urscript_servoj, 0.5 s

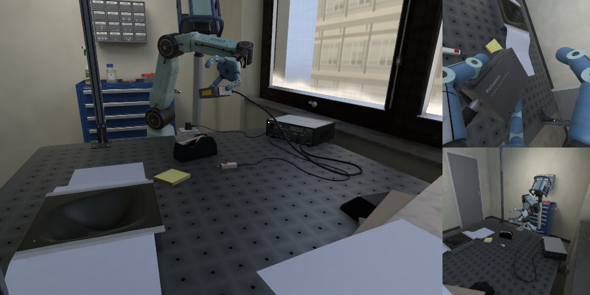R joints -47 6 86 104 -92 -6, 516 140 259, 61 -69 -40, -62 -72 31, 96, tips 0 -49 146, 57 33 147, -47 27 147. Torso joints 5. Camera 1463 -157 338, -90 30 -30, 32 95 0
servoj([-0.8231, 0.1116, 1.5015, 1.8169, -1.5983, -0.1036])
rq_move(83)
set_thumb([0.000, -0.049, 0.146])
set_index([0.057, 0.033, 0.147])
set_middle([-0.047, 0.027, 0.147])
set_torso([0.005])

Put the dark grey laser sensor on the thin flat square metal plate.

servoj([-0.9375, 0.0465, 1.7748, 1.9624, -1.8582, 0.1660])
rq_move(110)
set_thumb([0.000, -0.034, 0.144])
set_index([0.056, 0.033, 0.147])
set_middle([-0.032, 0.011, 0.144])
